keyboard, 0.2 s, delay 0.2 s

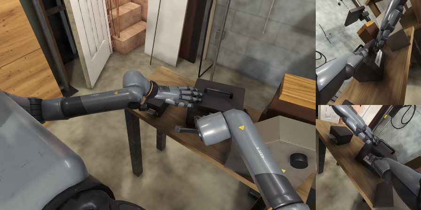R 165 658 477, 0 100 0, 33 0 94, 27, tips 58 103 74, 33 140 100, 6 153 102, -22 144 97. L 86 659 626, 34 94 6, -92 34 -17, 30, tips 58 -103 74, 33 -144 96, 6 -155 99, -22 -145 95. Camera 746, 1 71 70, 100 -1 0

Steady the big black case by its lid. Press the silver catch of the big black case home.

R> d1 r1 w1 L> x2 index 0 -2 -4 middle 0 1 1 ring 0 1 1
